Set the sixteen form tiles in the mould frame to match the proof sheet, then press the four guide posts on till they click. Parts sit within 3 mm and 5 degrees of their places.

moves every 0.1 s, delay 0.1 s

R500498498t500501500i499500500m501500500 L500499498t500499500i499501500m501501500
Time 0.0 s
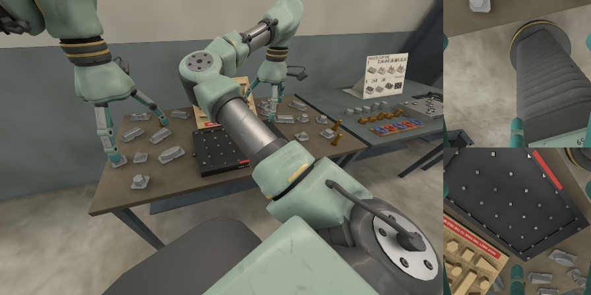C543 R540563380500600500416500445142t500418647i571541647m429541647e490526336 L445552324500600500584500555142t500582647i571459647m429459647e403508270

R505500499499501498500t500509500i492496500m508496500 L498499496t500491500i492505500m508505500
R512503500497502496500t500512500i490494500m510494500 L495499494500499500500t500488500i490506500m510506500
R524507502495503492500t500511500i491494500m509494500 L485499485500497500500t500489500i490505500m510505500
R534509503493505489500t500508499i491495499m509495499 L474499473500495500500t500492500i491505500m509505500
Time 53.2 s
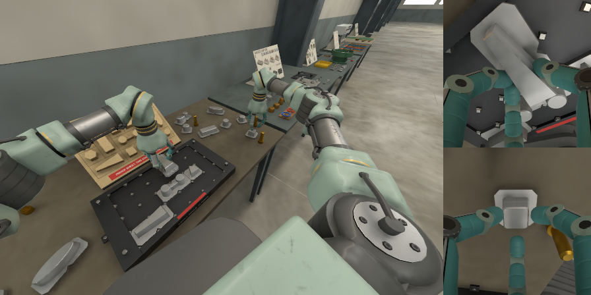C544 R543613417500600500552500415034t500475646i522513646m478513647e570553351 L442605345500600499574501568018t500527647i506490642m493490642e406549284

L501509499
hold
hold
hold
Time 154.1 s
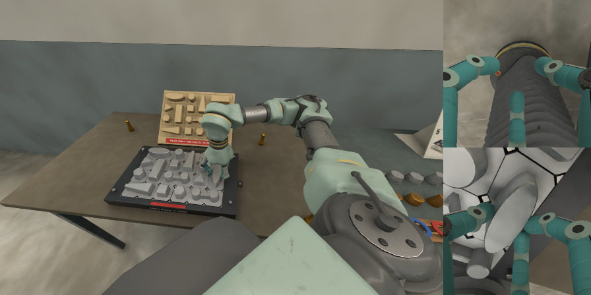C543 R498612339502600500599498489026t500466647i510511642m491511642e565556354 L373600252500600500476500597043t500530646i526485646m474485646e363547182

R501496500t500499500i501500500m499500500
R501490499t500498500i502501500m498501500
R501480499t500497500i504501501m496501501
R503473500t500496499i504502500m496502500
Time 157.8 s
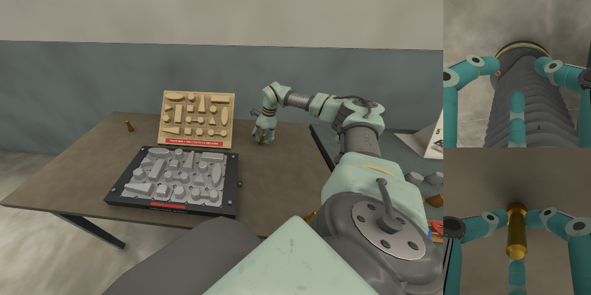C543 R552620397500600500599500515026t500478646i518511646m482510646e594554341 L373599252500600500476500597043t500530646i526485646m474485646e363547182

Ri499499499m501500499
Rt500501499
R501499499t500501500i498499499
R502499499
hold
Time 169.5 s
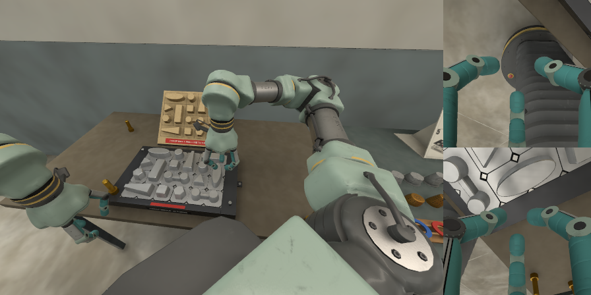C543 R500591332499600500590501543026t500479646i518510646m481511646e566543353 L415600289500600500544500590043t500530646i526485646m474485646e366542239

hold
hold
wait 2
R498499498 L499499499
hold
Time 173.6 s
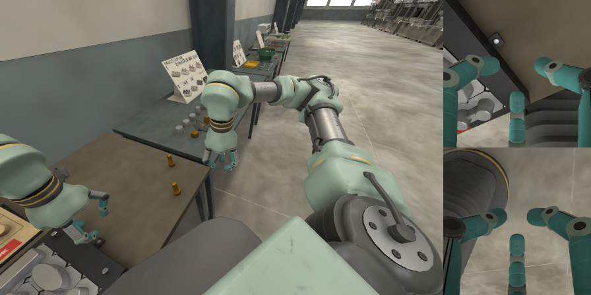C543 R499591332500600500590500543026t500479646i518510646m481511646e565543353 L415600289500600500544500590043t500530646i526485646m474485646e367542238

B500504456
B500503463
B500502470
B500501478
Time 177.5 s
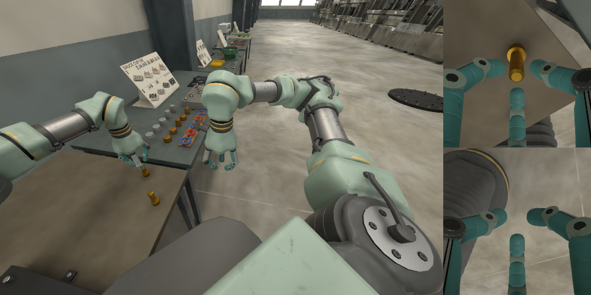C543 R499591332500600500590500543026t500479646i518510646m481511646e565543353 L419609348500600500545499589031t500524647i520488647m479488646e399547280

L500522498
L500515498
hold
L500502498
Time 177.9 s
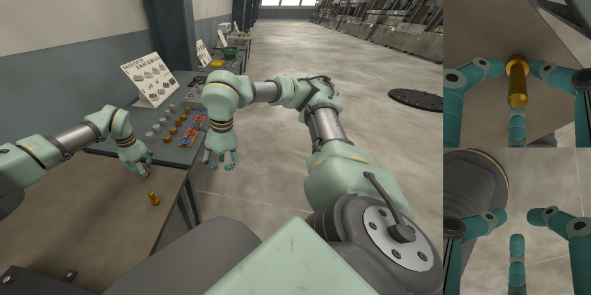C543 R499591332500600500590500543026t500479646i518510646m481511646e565543353 L419620348500600500545500589031t500524647i520488647m479488646e399552280

hold
hold
Rt500497500i503502500m498501500 Lt500495500i496502500m504502500
L500499499
Lt500495500i495503500m504502500
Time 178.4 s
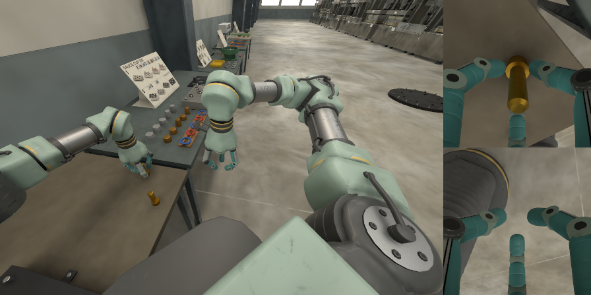C543 R499591332500600500590500543028t500478647i519511646m481511646e565543353 L419620348500600500545500589028t500522647i519489647m481489647e399553280

Lt500495500i495503500m504502500
L500499498t500495500m504502500
Li497502500m504502500
Lt500494497i492505496m508505496
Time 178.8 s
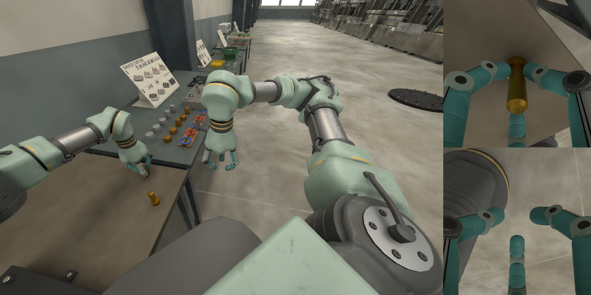C543 R499591332500600500590500543032t500476646i521512646m480512646e565543353 L419621348500600500545499589017t500516647i514492647m485491647e399553280

Lt500490495i486508492m512507493
R496499497500501500500 L500496497t500492496i489506494m509506495
R490499496500502500500 L498490495t500493497i491505495m508505496
R476498492500504500500 L493477485i490506494m509505495
R460498489500507500500 L485466472500500500500t500492496m510505495
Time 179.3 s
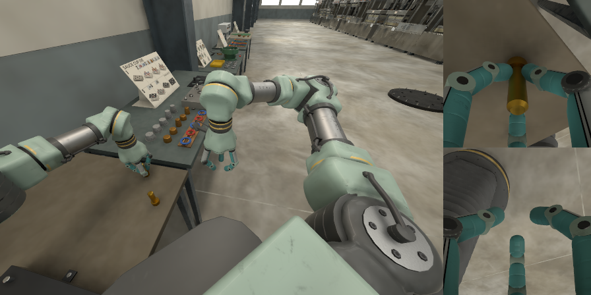C544 R498592332500600500591500542032t500476646i521512646m480512646e564543353 L419620348500600500545500589013t500514646i512493646m487493646e398552280

R444498484500510500500 L475458455i489507494m511506494e461477466
R433499481500512500500 L467459442t500490495i488508493m512506493
R428499480501513500500 L463469434i487508492m513507493
R428501479501514500500 L462481430t500489495
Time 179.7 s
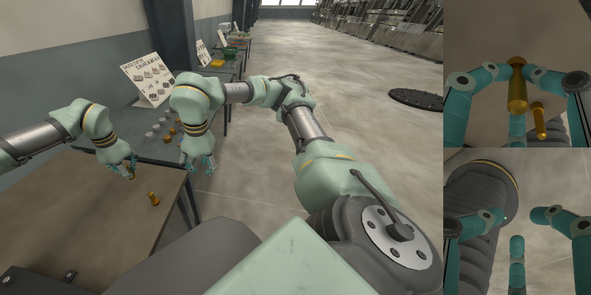C544 R480591327500600500595500532032t500476646i521512646m480512646e543543355 L411607335500600501545499589013t500514646i512493646m487493646e385545268

R429504480501514500500 L463491430t500489494i486508491m513507492
R431510481500514501500 L463496430
R439518484500512501500e441517482 L463498430
R450526486500510501500e453523483 L462499430t500489494i486509491m514508492
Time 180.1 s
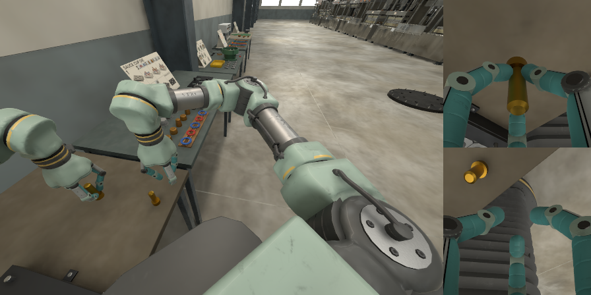C543 R455593321501600500599499515032t500476647i521512646m480512646e516544352 L398603310500600501545499589012t500514646i512493646m487493645e370542245

R468528491500506501500e469525488 L463499431t500488494i484510490m516509491
R483525495 L464498432t500487493i483511489m516509490
R495517499500501501500 L465497434
R501511500 L467499437
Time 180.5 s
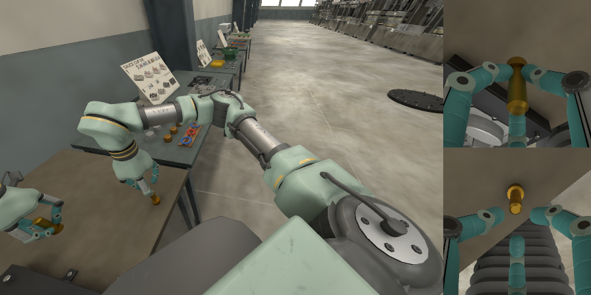C543 R440602317501600500600499506032t500476647i521512646m480512646e503551347 L384603286500600501545499589012t500514646i512493646m487493645e362542218

L473501448
L480504461
L489506478
L495506490
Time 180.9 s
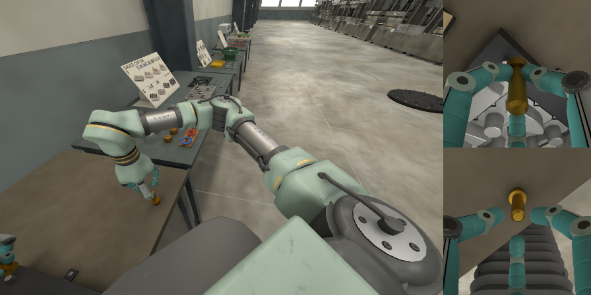C543 R440606318500600500600500505032t500476647i521512646m480512646e503554348 L373604266501600501545499589012t500514646i512493646m487493645e361544196

hold
L501500500
hold
hold
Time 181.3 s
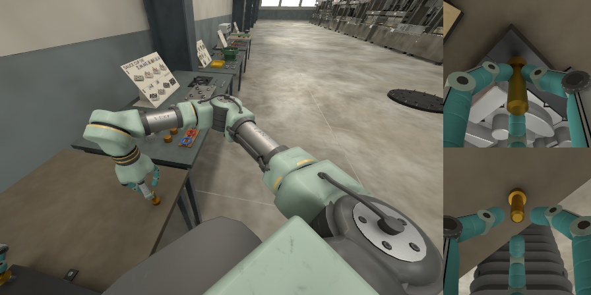C543 R440606318500600500600500505032t500476647i521512646m480512646e503554347 L371606264500600500545500589012t500514646i512493646m487493645e362545193

hold
L502498500
R503499500 L503498501
hold
hold
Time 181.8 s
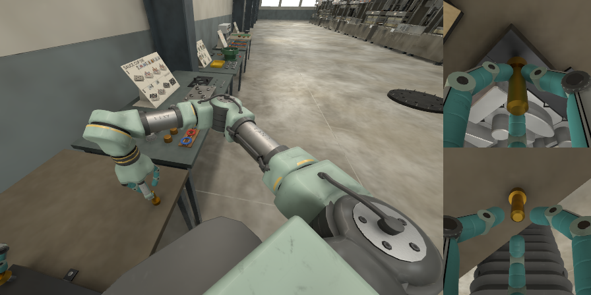C543 R440606318500600500600500506032t500476647i521512646m480512646e503554348 L372606264500600500545500589012t500514646i512493646m487493645e362545194

hold
hold
R501502499 L501499500
R501506499 L501501500
R501516499 L501503500
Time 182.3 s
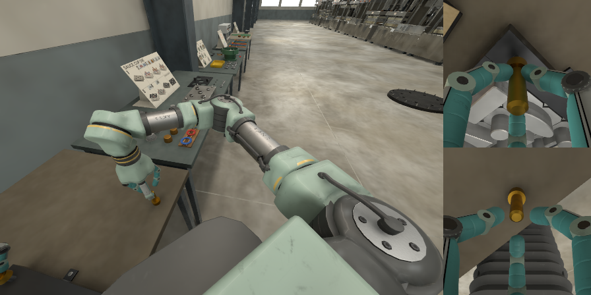C543 R440606318500600500600500506032t500476647i521512646m480512646e504554348 L372606264500600500545500589012t500514646i512493646m487493645e362545194

R502523499 L502504500
R502528499 L502504500
R502528499 L502503500
R501522499 L501501500
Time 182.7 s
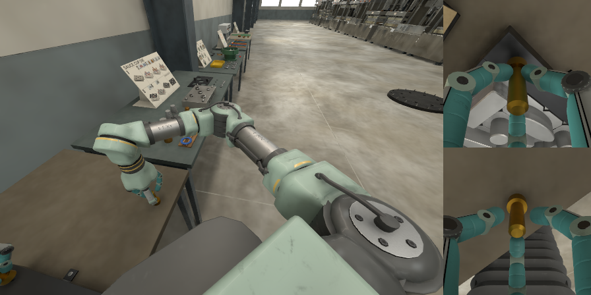C543 R440615317500600500600500506032t500476647i521512646m480512646e504559347 L372608264500600500545500589012t500514646i512493646m487493645e362546194

R501515499
hold
R502502500
hold
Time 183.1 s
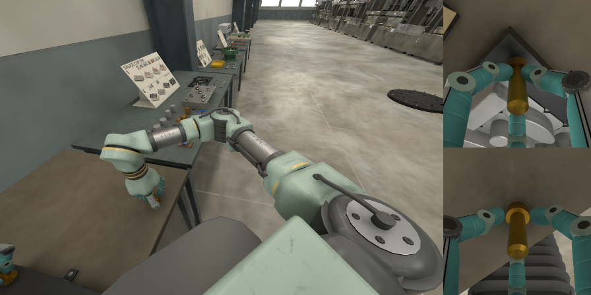C543 R440620317500600500600500505032t500476647i521512646m480512646e504563347 L372609264500600500545500589012t500514646i512493646m487493645e362546194

hold
hold
L502502499501500499500
L502507499
L501511499
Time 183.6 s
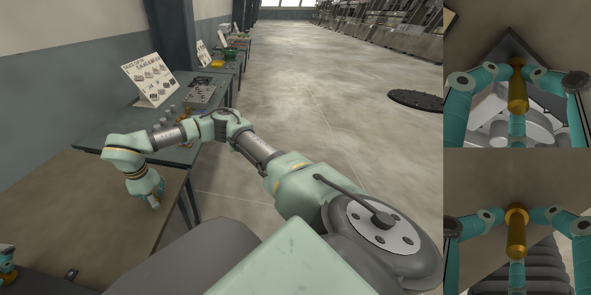C543 R440620317500600500600500506032t500476647i521512646m480512646e504563347 L372610264501600501545499589012t500514646i512493646m487493645e362546194

L501511500i484512489
L501509500
L501510499t500486492i482513488m518510489
Lt500484492i480514486m520512488
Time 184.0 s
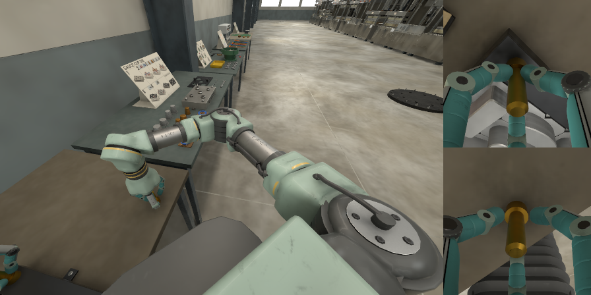C543 R440620318500600500600500505032t500476647i521512646m480512646e503563347 L371612265501600502545498589011t500513645i512493645m488492645e361548194

L501508499t500483490i477514484m522513485
L501503499t500482490i476514483m524514484
L501497499
L501494500t500481489i475515482m524514483
L502493500
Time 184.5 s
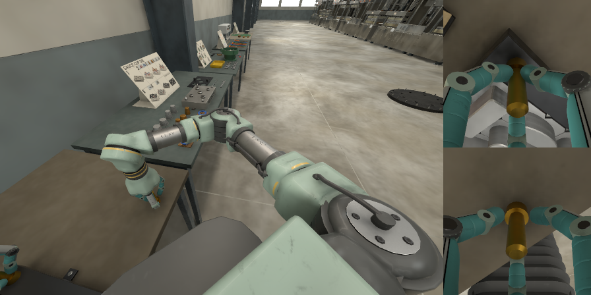C543 R440620318500600500600500506032t500476647i521512646m480512646e503564347 L371612264501600501545498589011t500513645i511493645m488493645e361547194

L502493500
Lt500481489i476514482m524514483
hold
Lt500482490i477514483m523513484
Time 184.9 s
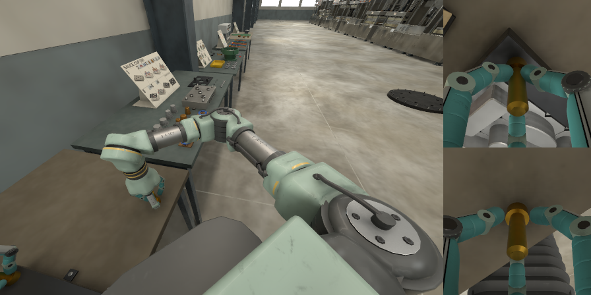C543 R440620317500600500600500506032t500476647i521512646m480512646e504563347 L372611264502600501545499589011t500513645i511493645m488493645e362547194

hold
Rt500504500i497498500m503498500 Lt500487493i482511489m517510489
Rt500505500i492495500m508495500 L502495500t500495498i494504497m506504497
R502500499t500505500m505497500 Lt500501500i501500500m499500500
Rt500505500i496498500m504498500 L502494500t500502500i502499500m498499500
Rt500505500i497498500m503498500 L502490500t500503499i502499499m498499499
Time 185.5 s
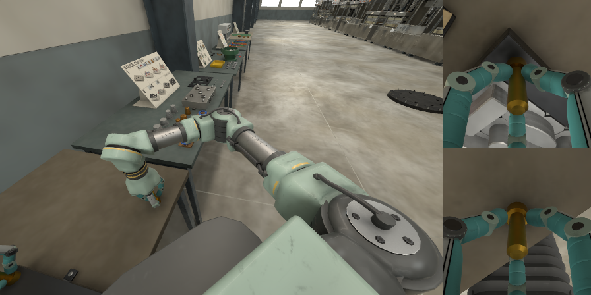C543 R440620317500600500600500506021t500480647i515509646m485509646e504563347 L372611264501600501545498589014t500514646i513492646m486492646e362547194

R501499500t500502499i497498499m503498499 L501481499t500503499i502499499m498499499
Rt500509495i486492493m513493493 L501471499
Rt500510494i485491491m514492491 L500462499499499501500t500501500
Rt500508496i488493493m510494494 L498459499499498501500t500502501i502499501m499499501
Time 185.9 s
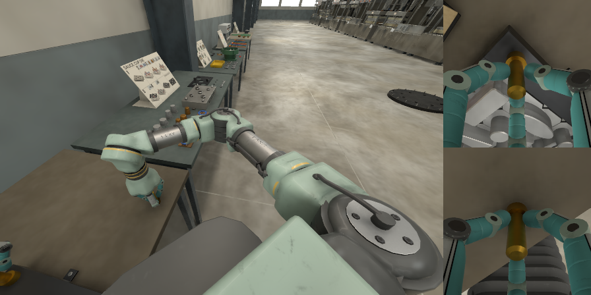C543 R440621317500600500600500505014t500484646i513507646m488507646e504564347 L372605264501600501545498589020t500517645i515491645m484491645e362545193

R501496499t500510495i486492491m512493492 L488465499499492501500t500503501i503499501m498499501
R501493500t500513494i483490489m516492490 L476474498499486500500t500503501
R500484502500501500500t500513493i482489488m517491489 L464486498499480500500t500502501i502499501m499499501
R498475504500502500500 L459493497500477500500
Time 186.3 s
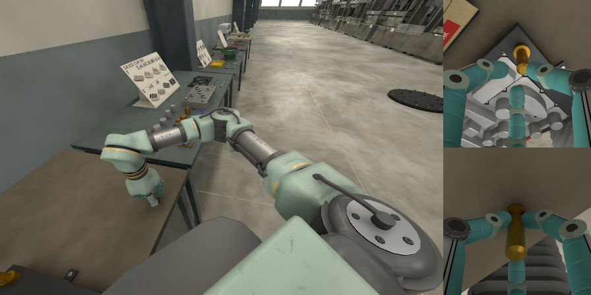C543 R440620317500600500600500506012t500485645i512507646m488506645e504563347 L367593264500600501538499593024t500520646i517490646m483490646e362540193

R496464509500503500500t500514492i481488487m518490488 L467498497500481501500m499500501
R494457513500505500500e496473500 L479499498500487501500
R493452517500506500500t500517491i478486484m521489486e495472499 L491499499
R493453518500507500500t500519489i475485481m524487483e496471498
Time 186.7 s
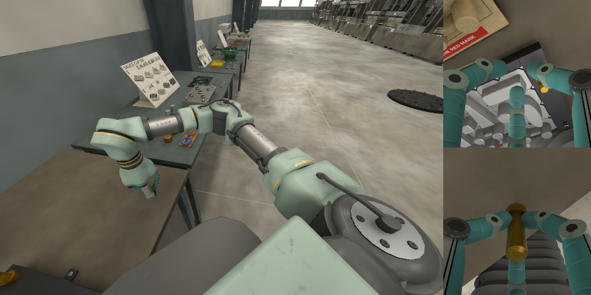C543 R439612320501600500600499503012t500485645i512507645m489506645e503555347 L356591263501600501516499599026t500521646i518490647m482489647e362540193

R493458517500506500500t500521488i473484479m526486481
R494466514500505500500i474484479m525486481
R496476509500503500500t500520488
R498486505
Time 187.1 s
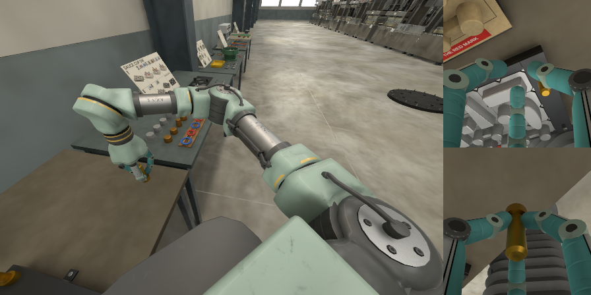C543 R435595327501600499600499494011t500485645i511507645m489506644e502546347 L354592263500600500513500599027t500521646i518490647m481490647e362540193

R500493502i475484480m524487482
hold
hold
hold
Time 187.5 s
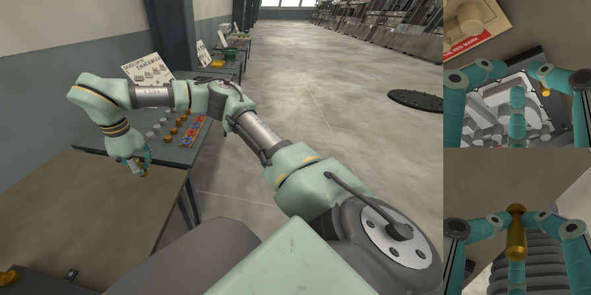C543 R435592328501600500600499493011t500485645i511507645m489506644e502543346 L354592263500600500513500599027t500521646i518490647m481490647e362540193

Ri474484479m525486481 B499501500
B494506503
B483515507
L501498496 B471525513
B462533517
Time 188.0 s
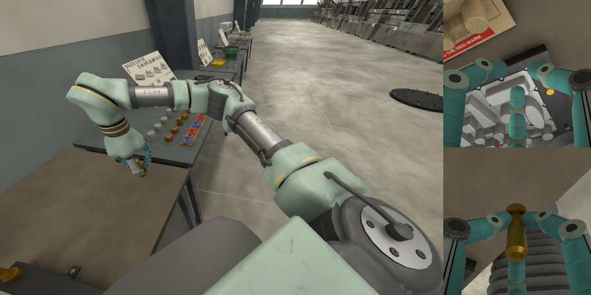C544 R434592327500600499600499493011t500485645i511507645m489506644e501543343 L354592262500600500513500599027t500521646i518490647m481490647e362540190

B457538519
B456538519
R501500502500501500500 B460535518
B468528515
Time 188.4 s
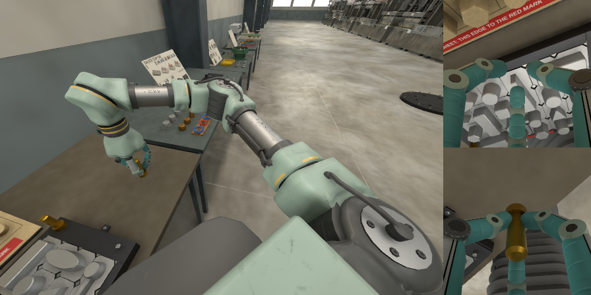C543 R435591328501600500600499493011t500485645i511507645m489506644e502543347 L354592263500600501513499599027t500521646i518490647m481490647e363540193

B479518509
B490508504
B494509504
R502499502i474483478 B488519508
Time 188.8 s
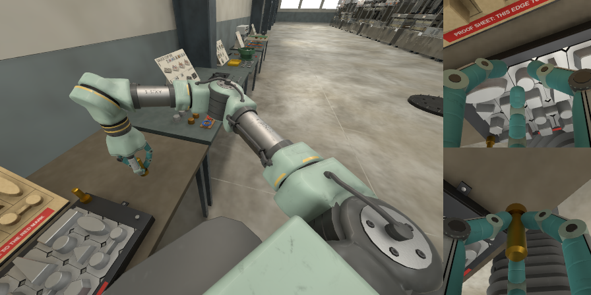C543 R435591330501600500600499492011t500485645i511507645m489506644e503543349 L354592265500600501513499599027t500521646i518490647m481490647e363540196

B479533512
B471543516
B467548518
B467547518
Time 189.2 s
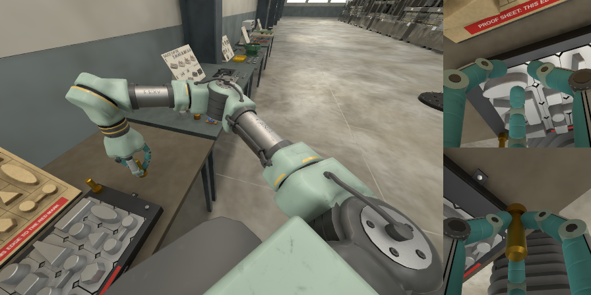C544 R434592326500600499600500492011t500485645i511506645m489506644e501543343 L353591261500600500513500599027t500521646i518490647m481490647e362540189

B472541515
B479531511
R505501508499500501500 B488518507
R503500505
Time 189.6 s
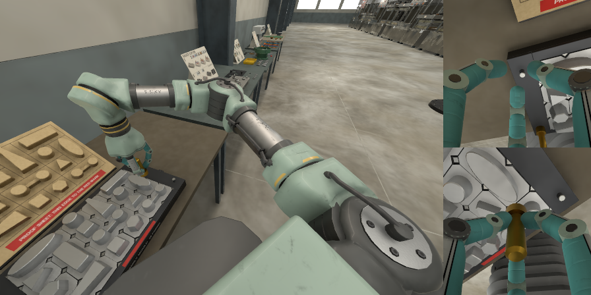C543 R435591329501600500600499492011t500485645i511506645m489506644e503543349 L354592264500600501513499599027t500521646i518490647m481490647e363540196

hold
hold
hold
hold
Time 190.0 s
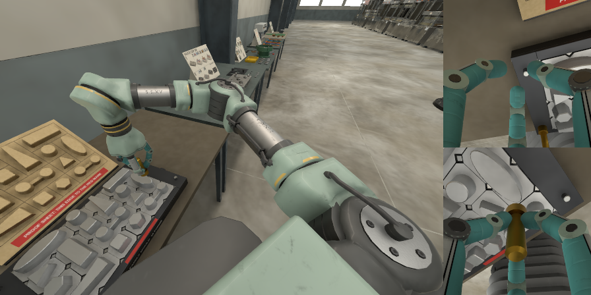C543 R435592329500600499600500492011t500485645i511506645m489506644e502543346 L354592264500600500513500599027t500521646i518490647m481490647e362540194

hold
hold
hold
hold
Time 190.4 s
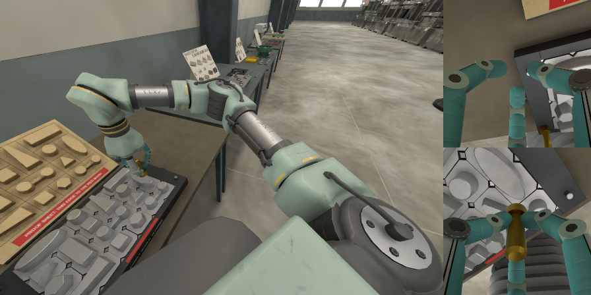C543 R435591328500600500600500492011t500485645i511506645m489506644e502543347 L354592263500600501513499599027t500521646i518490647m481490647e363540193

Ri474482478
hold
hold
R505498501 L500502498t500503500i502498500m498498500
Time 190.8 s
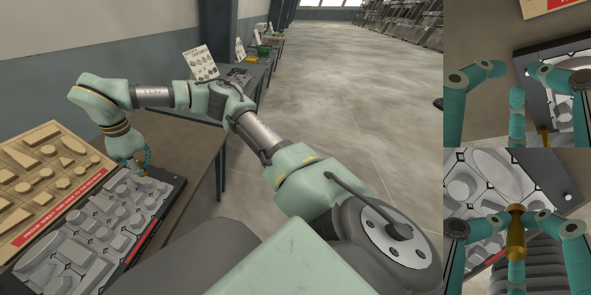C543 R435592328500600500600500492011t500485645i511506645m489506644e502543346 L354592263500600500513500599027t500521646i518490647m481490647e362540193

R512499504 L497508497
R526503511500501500500 L486517490
R540508516500502500500 L473523481
R548517519499503500500 L457520470i501500500
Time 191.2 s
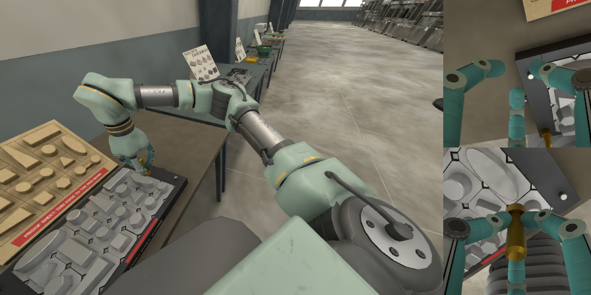C543 R438592330500600500600500492011t500485645i511506645m489506644e506544348 L352595262500600500513500599031t500524647i520488647m480488647e362542192

R547524518499503500500 L445512463
R535527513 L438504458500499500500
R521525508 L436501457
R509517503 L437499458
